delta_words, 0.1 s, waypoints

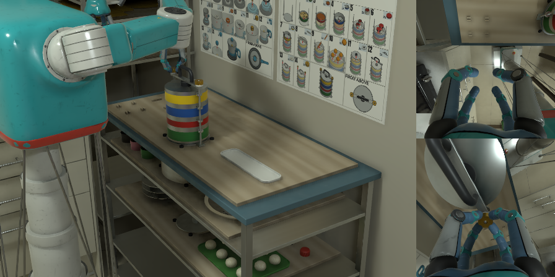R -120 526 1811, 0 100 0, -79 0 62, 19, tips 0 -16 122, 16 0 121, 0 16 121, -17 0 122. L -368 451 1935, 0 100 0, 97 0 -23, 38, tips 0 26 123, 26 0 123, 0 -26 123, -25 0 123. Base. Camera 750, -1 39 92, 100 2 0

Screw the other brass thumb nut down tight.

R up 1 cw 2 close 13t500502499i497500499m500497499r503500498 L near 1 cw 1t500499500i499500500m500500499r500500500 B500500500
